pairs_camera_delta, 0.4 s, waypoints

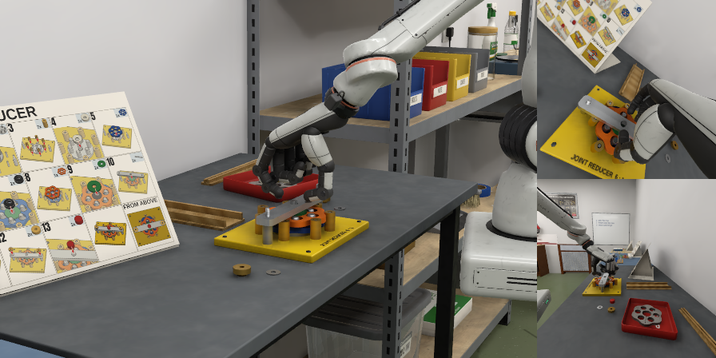R 47 41 1653, -2 98 21, -86 -12 49, 25, tips 23 34 154, 24 98 156, 9 62 105, -14 57 94, -31 55 84. Base. Camera 501, 0 -97 -24

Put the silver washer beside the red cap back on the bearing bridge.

position x=+16 y=-24 z=+22 rotation rx=+0.3 ry=+8.0 rz=+2.0 grip=-9 thumb thumb_x=+1 thumb_y=+6 thumb_z=+0 index index_x=+0 index_y=-7 index_z=+0 middle middle_x=+0 middle_y=+0 middle_z=+0 ring ring_x=+0 ring_y=+0 ring_z=+0 little little_x=+1 little_y=+0 little_z=+0 | base forward=+0 left=+0 turn_left=+0.0
